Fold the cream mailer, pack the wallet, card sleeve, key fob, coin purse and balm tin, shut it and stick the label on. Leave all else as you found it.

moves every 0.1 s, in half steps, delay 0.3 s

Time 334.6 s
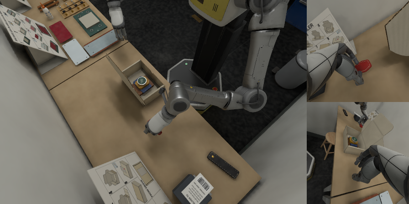C566 R449678435500600500512500401031t515527634i525574636m507574635r489574631e455625547 L493692300493600505578502562016t516475623i519434622m507452568r489453560e601668323

L527484517502538500500t501485496
L529486517502538500500t501485496
L529488517502538500500t501486496i502512494
L531490518502540500500
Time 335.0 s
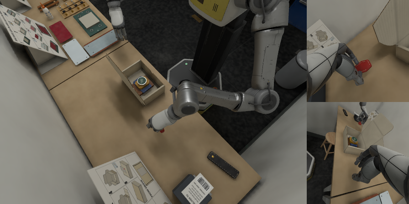C566 R449678435500600500512500401031t515527634i525574636m507574635r489574631e455625547 L497689303495600506591502542015t515475623i519434622m507452568r489453560e607664320

L529490517502540500500
L529490519502538500500
L527490521502538500500
L527490521500538500500
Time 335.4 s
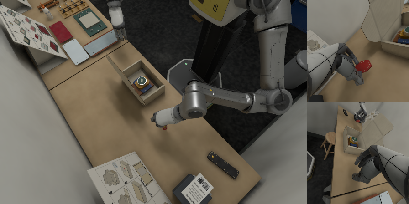C566 R449678435500600500512500401031t515527634i525574636m507574635r489574631e455625547 L504687307497600508599502513015t515475623i519434622m507452568r489453560e615657315

L525490523500538500500
L523490525502538500500
L519490529502538500500
L514492531502538500500
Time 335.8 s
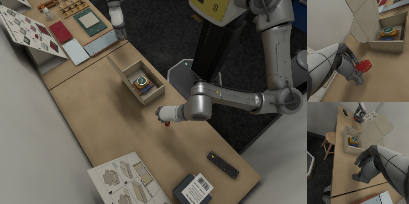C566 R449678435500600500512500401031t515527634i525574636m507574635r489574631e455625547 L508685311499600508599502489015t515475623i519434622m507452568r489453560e619653313

L508494532502538498500
L504494532502538498500
L498496534500538500500
L494498536500538500500
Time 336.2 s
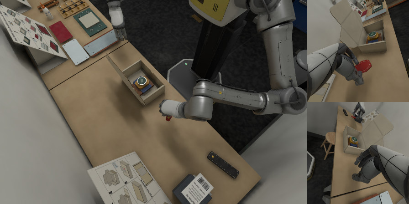C566 R449678435500600500512500401031t515527634i525574636m507574635r489574631e455625547 L512684317501600509593502463015t515475623i519434622m507452568r489453560e619649311

L490500534500538498500t502487496i502510495
L486500533502538498500t502487496i502511495
L480502539502534500500t502486496i502512495
L472502549500526500500t502486496
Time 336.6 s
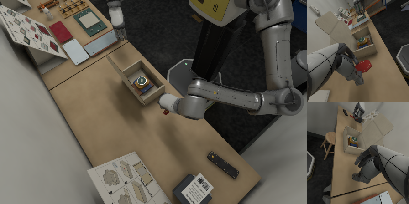C566 R449678435500600500512500401031t515527634i525574636m507574635r489574631e455625547 L511684323504600508580502440015t515475623i519434622m507452568r489453560e614647310

L457502566500514500500t502487496i502511495
L446504579t501492498i501507497r500500499
L438506585t501494498i501504498
L432506587t501493498i501506498
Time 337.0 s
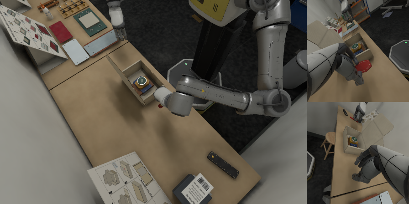C566 R449678435500600500512500401031t515527634i525574636m507574635r489574631e455625547 L504684334506600507564502423015t515475623i519434622m507452568r489453560e601649310

L430506585t501491498i501507497
L428504582t502489497i502509496r500500501
L430506581t502487497i502511495
L436506573t502486496i502512494
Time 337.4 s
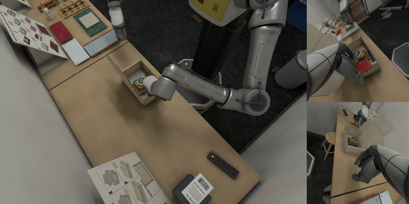C566 R449678435500600500512500401031t515527634i525574636m507574635r489574631e455625547 L490686351506600507564501423016t515475623i519434622m507452568r489453560e585654315

L449504560t502485496
L466502540t502485496
L485500517t502485496
L498500504t502487496i502511495
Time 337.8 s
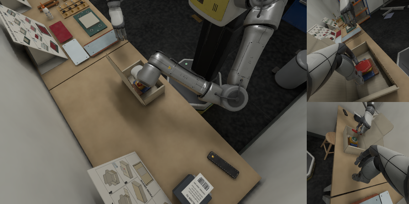C566 R449678435500600500512500401031t515527634i525574636m507574635r489574631e455625547 L476688366507600507564501423015t515475623i519434622m507452568r489453560e570656321

Lt501491497i501507497r500500499
Lt502494498i501505498
L502506502
L502526508
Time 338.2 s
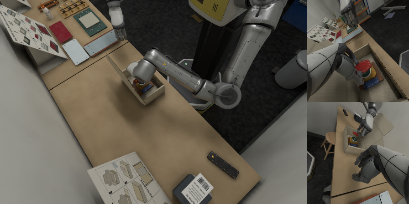C566 R449678435500600500512500401031t515527634i525574636m507574635r489574631e455625547 L474688368506600507564502424015t515475623i519434622m507452568r489453560e568657323

L501538510
L502534506
L502522502
L502518500500502502500
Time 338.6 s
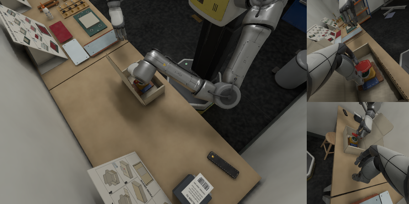C566 R449678435500600500512500401031t515527634i525574636m507574635r489574631e455625547 L474693369506600507564502423016t515475623i519434622m507452568r489453560e568659324

L504514500
L504508500
Lt502493499i501506498
Lt502491499i501507497r500500501
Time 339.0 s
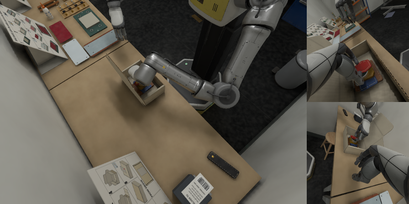C566 R449678435500600500512500401031t515527634i525574636m507574635r489574631e455625547 L474697370505600507564502423016t515475622i519434622m507452568r489453560e569661325

Lt502490498i501509496
Lt501494499i501505498
Lt500499500i500501500r500500499
Lt500501500i500499500
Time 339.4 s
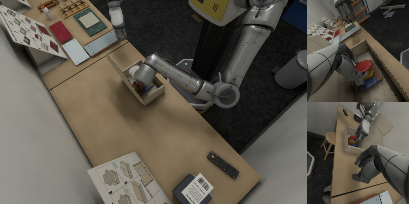C566 R449678435500600500512500401031t515527634i525574636m507574635r489574631e455625547 L474697370505600507564502423016t515475622i519434622m507452568r489453560e569661325

hold
Lt500502500i500499500
Li500499500
Lt499505500i499496500
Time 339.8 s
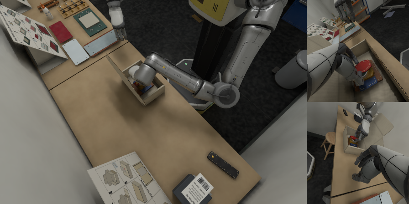C566 R449678435500600500512500401031t515527634i525574636m507574635r489574631e455625547 L474697370505600507564502423017t515476622i518433622m507452568r489453559e569661325

Lt499507502i499489501m500501505r500502505
Lt498509505i498486502m500501506r500501506
Lt498509508i499486506m500500506r500501507
Lt498507507i499490506m500500507r500501506
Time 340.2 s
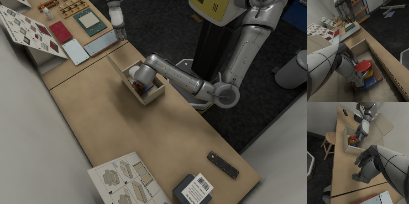C566 R449678435500600500512500401031t515527634i525574636m507574635r489574631e455625547 L474697370505600507564502423025t515481623i518427623m507452569r489454561e569661325

Lt499506503i500494504m500500506r500501505
Lt500500499r500501503
Lt501498498r500501502
Lt501497498m500500501
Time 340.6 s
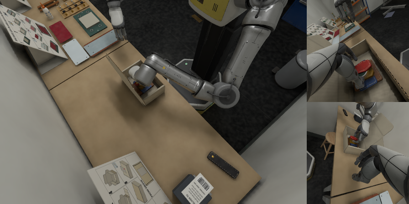C566 R449678435500600500512500401031t515527634i525574636m507574635r489574631e455625547 L474697370505600507564502423041t512490631i516412629m507453577r489456569e569661325

L502496500
hold
L502494498
L502494498
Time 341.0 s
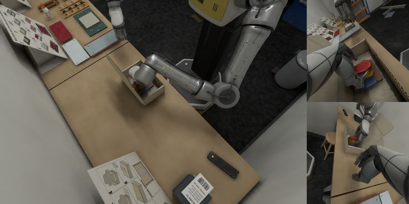C566 R449678435500600500512500401031t515527634i525574636m507574635r489574631e455625547 L474697370505600507564502423040t513488629i516411630m507453580r489457571e569661325

L502492500
hold
hold
hold
